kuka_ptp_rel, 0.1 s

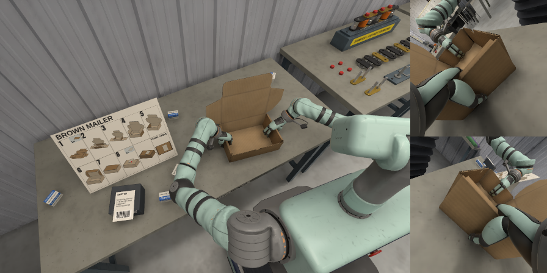R joints 42 47 -38 92 111 -76 -31, 480 -152 17, 1 8 -100, 10 99 8, 14, tips 13 26 104, 18 51 105, 3 53 104. L joints 52 35 -40 82 109 -90 -29, 501 94 19, 0 3 -100, 8 100 3, 3, tips 13 -33 103, 18 -49 104, 4 -49 102. Torso joints 232. Base. Camera 26 354 896, 53 -18 -83, -35 -94 -2

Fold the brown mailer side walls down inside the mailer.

R: GRIP(0.2)
L: GRIP(0.2)
L: SET_index({index_x 0.6, index_y 1.3, index_z -0.6})
